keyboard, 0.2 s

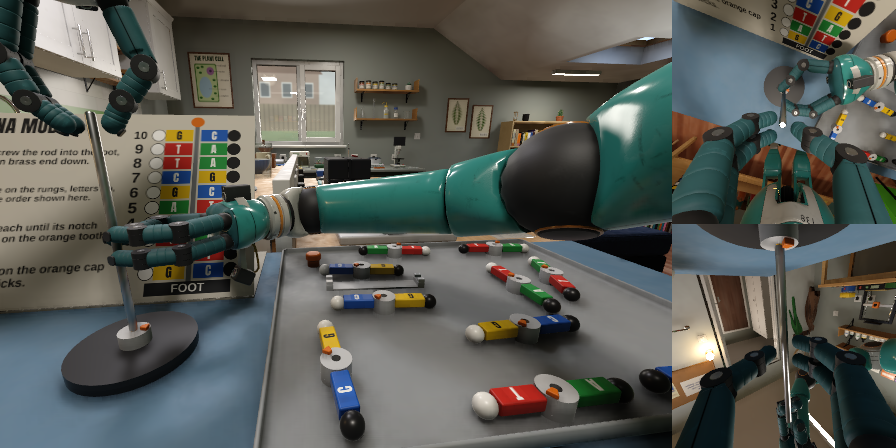R -209 92 279, -75 -1 -66, 66 0 -75, 16, tips 0 -17 145, 12 17 147, -12 16 147. L -208 -24 265, -1 100 0, 91 1 41, 14, tips 0 16 145, 12 -16 146, -12 -15 147. Base. Head -24 15. Camera 217, 0 26 97, 100 0 0

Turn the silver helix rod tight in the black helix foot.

L> d2 w3 q25
